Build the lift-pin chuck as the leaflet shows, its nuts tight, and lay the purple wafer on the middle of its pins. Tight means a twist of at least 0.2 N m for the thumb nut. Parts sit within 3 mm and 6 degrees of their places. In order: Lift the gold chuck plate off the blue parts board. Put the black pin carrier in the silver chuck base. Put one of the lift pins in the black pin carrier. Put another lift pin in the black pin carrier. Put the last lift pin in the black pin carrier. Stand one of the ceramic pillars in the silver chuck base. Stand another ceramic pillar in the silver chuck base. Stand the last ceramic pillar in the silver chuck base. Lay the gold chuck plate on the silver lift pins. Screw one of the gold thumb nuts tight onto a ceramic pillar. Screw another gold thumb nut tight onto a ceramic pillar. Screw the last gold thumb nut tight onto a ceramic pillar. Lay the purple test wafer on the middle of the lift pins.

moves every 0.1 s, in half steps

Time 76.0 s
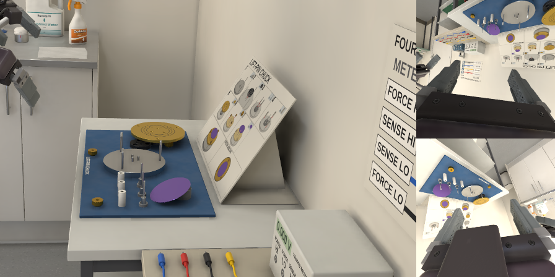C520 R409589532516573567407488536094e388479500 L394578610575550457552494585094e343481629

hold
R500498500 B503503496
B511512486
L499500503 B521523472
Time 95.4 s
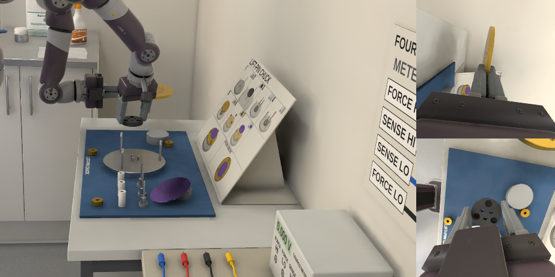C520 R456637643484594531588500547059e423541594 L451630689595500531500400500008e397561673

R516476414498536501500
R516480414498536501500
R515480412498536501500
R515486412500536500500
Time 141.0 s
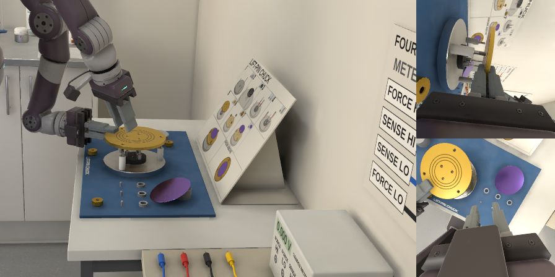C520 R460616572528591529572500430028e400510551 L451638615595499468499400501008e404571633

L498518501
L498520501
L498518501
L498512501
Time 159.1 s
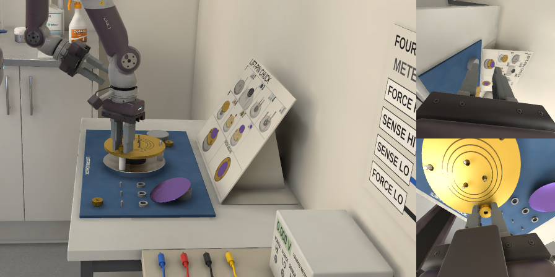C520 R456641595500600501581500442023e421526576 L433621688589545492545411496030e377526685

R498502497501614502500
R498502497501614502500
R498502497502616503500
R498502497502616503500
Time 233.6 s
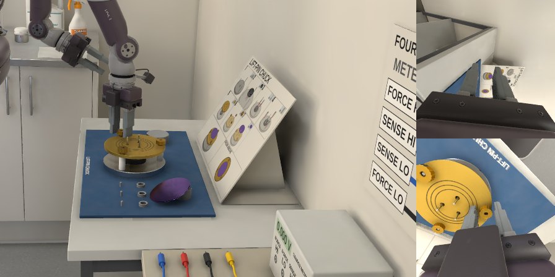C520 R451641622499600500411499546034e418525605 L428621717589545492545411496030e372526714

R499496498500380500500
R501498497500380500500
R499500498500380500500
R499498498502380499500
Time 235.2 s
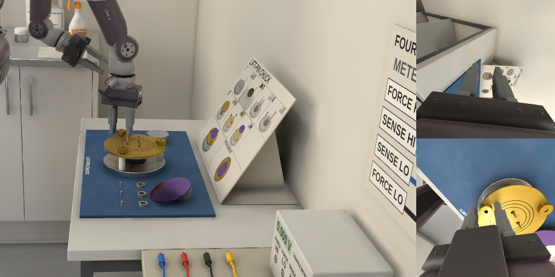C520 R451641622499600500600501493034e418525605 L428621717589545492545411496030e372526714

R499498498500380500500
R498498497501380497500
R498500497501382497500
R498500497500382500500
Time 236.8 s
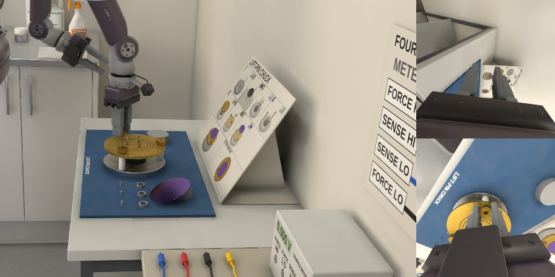C520 R451641623499600500555500583023e418525605 L428621717589545492545411496030e372526714

R498498497500620500500
R498498497501620502500
R498498497501622502500
R498498497501622502500
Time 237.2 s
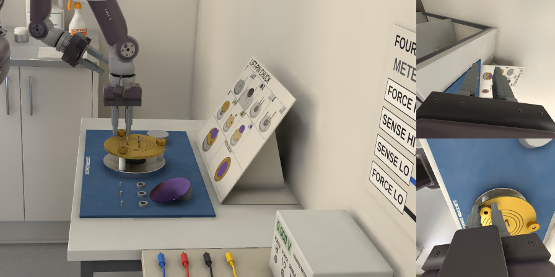C520 R451641623500600500600500509023e418525605 L428621717589545492545411496030e372526714

R498498497501620502500
R498498497501622502500
R498498497501622502500
R498498497501620502500
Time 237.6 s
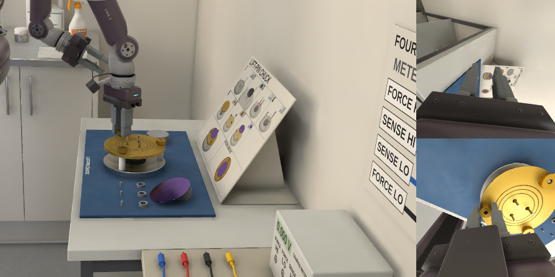C520 R451641623500600500569500428023e418525605 L428621717589545492545411496030e372526714

R498498497501620502500
R498498497501622502500
R498498497501622502500
R496498498501620502500
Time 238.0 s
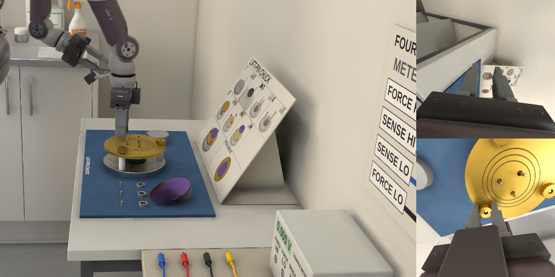C520 R451641623500600500487499401023e418525606 L428621717589545492545411496030e372526714

R496498498503622501500
R496498498503622501500
R496498498501622502500
R498498497500622500500
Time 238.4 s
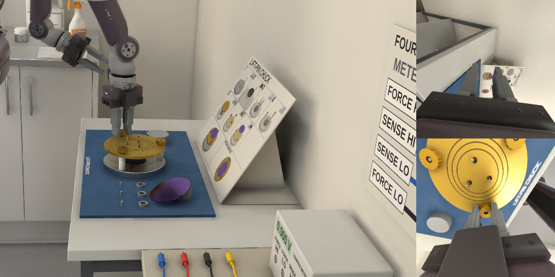C520 R451641623499600500415499448023e418525605 L429621717589545492545411496030e372526714

R498498497500620500500
R498498497501620502500
R499498498500622500500
R499498498500622500500
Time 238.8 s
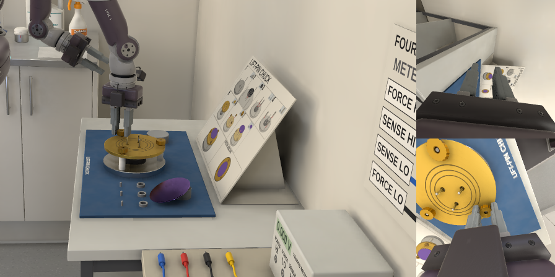C520 R451641623499600500403499523023e418525605 L428621717589545492545411496030e372526714

R499498498500612500500
R499498498500570500500
R499498498500526500500
hold
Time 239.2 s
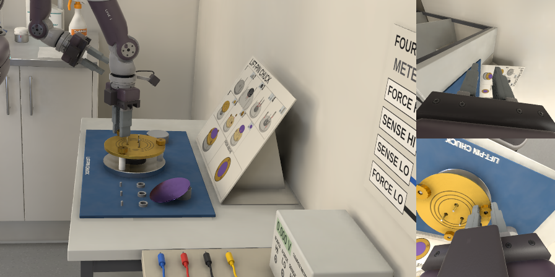C520 R451641623499600500437500578023e418525606 L428621717589545492545411496030e372526714

hold
R499498498500450500511
R498498497502400499500
R498498497500380500500
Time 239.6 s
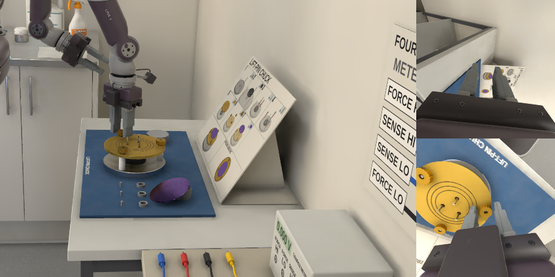C520 R451641623499600500414499551034e418525605 L428621717589545492545411496030e372526714

R498498497500380500500
R499498498500380500500
R499500498500380500500
R499500498500378500500
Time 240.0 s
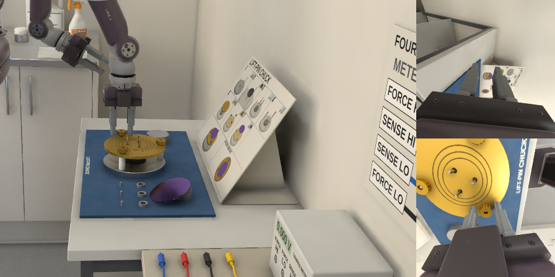C520 R451641623499600500403499476034e418525606 L428621717589545492545411496030e372526714

R498498497502378499500
R498498497502380499500
R498498497500380500500
R499498498499378498500
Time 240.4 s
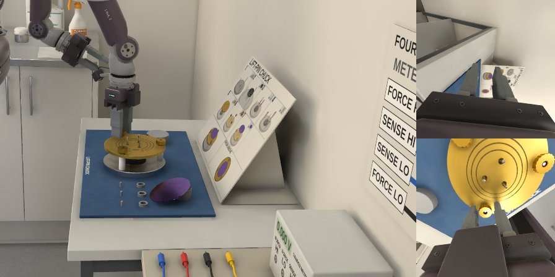C520 R451641623499600500468500405034e418525605 L428621717589545492545411496030e372526714

R499498498499378498500
R499498498500378500500
R499498498500380500500
R499500498500380500500
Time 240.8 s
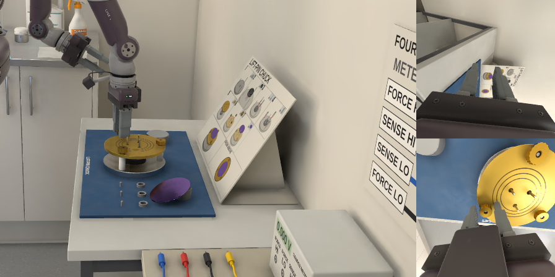C520 R451641623499600500555501416034e418525605 L428621717589545492545411496030e372526714

R498500497500380500500
R498498497500378500500
R498498497499378498500
R499498498501380497500
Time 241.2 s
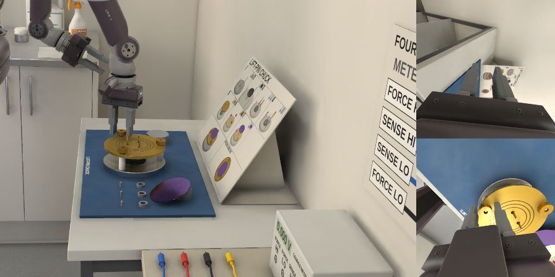C520 R451641623499600500600501491034e418526605 L428621717589545492545411496030e372526714

R499498498502380499500
R499498498500378500500
R499498498499380498500
R499498498499380498500
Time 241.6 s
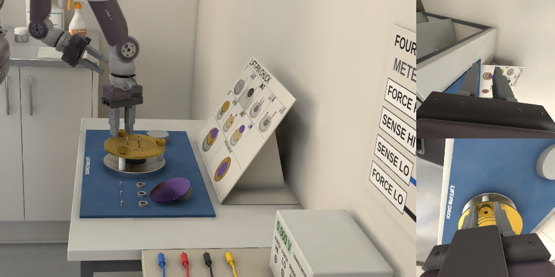C520 R451641623499600500570501572034e418526605 L428621717589545492545411496030e372526714

R498498497500378500500
R498498497500378500500
R499500498502388499500
R499500498502430499500
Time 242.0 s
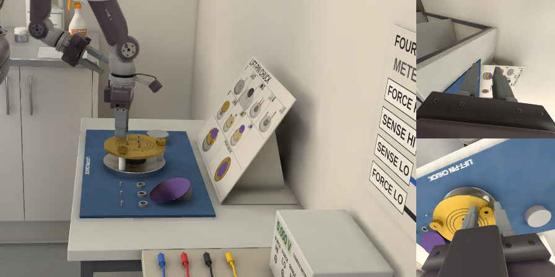C520 R451641623499600500499500600034e418526605 L428621717589545492545411496030e372526714

R498498497500474500500
hold
hold
R499498498500550500466
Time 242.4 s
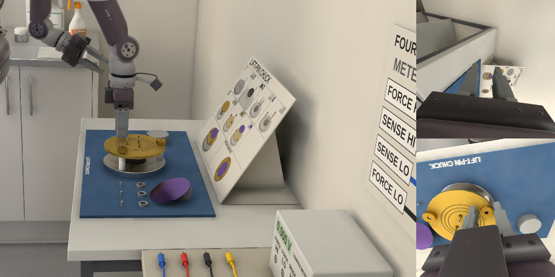C520 R451641623499600500478500598034e418525605 L428621717589545492545411496030e372526714

R497498499500600500500
R499498498500620500500
R499498498500620500500
R499498498500622500500
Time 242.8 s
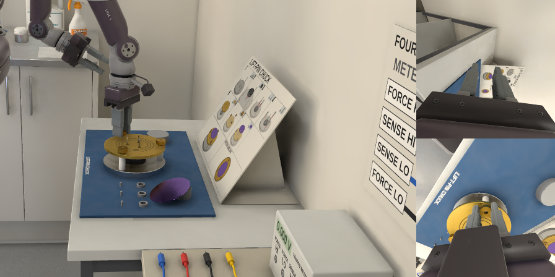C520 R451641623499600500545501589023e418526606 L428621717589545492545411496030e372526714

R499498498500622500500
R498498497500622500500
R498498497500620500500
R498498497500620500500
